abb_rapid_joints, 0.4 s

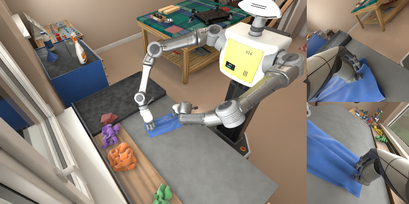R joints 70 50 -119 70 -2 28 69, 644 -229 18, 0 1 -100, 24 97 1, 12, tips 16 38 133, 25 65 135, 7 67 135, -11 62 132. L joints 78 12 -114 77 -51 15 122, 427 -177 18, 0 -2 -100, 24 97 -2, 11, tips 16 -36 134, 25 -63 135, 7 -63 135, -12 -58 132. Torso joints 792. Base. Camera 1027 448 1061, -37 -59 -72, -81 59 -7
T_ROB_R: MoveAbsJ [70.0,50.1,-119.2,70.4,-1.8,28.3,68.7], vmax, fine, tool0;
T_ROB_R: g_MoveTo 12.5;
T_ROB_R: Set_thumb [16.5,37.6,133.3];
T_ROB_R: Set_index [24.7,65.4,134.8];
T_ROB_R: Set_middle [6.7,67.1,135.0];
T_ROB_R: Set_ring [-11.0,61.8,131.8];
T_ROB_L: MoveAbsJ [78.2,12.2,-114.4,77.3,-51.2,15.4,121.8], vmax, fine, tool0;
T_ROB_L: g_MoveTo 10.9;
T_ROB_L: Set_thumb [16.2,-36.0,134.1];
T_ROB_L: Set_index [25.0,-62.9,134.8];
T_ROB_L: Set_middle [6.6,-63.3,135.3];
T_ROB_L: Set_ring [-11.5,-58.2,131.6];
Set_torso [792.4];
Set_base [0.0,0.0,0.0];

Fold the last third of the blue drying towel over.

T_ROB_R: MoveAbsJ [69.6,50.3,-119.3,69.9,-1.8,28.8,68.4], vmax, fine, tool0;
T_ROB_R: g_MoveTo 30.4;
T_ROB_R: Set_thumb [14.9,27.8,134.3];
T_ROB_R: Set_index [24.6,74.5,135.2];
T_ROB_R: Set_middle [6.4,74.3,135.0];
T_ROB_R: Set_ring [-11.0,73.4,131.2];
T_ROB_L: MoveAbsJ [77.9,11.6,-114.4,76.5,-51.1,15.6,121.6], vmax, fine, tool0;
T_ROB_L: g_MoveTo 29.8;
T_ROB_L: Set_thumb [14.9,-27.1,134.0];
T_ROB_L: Set_index [24.7,-74.5,134.9];
T_ROB_L: Set_middle [6.6,-73.1,135.3];
T_ROB_L: Set_ring [-11.6,-72.8,131.4];
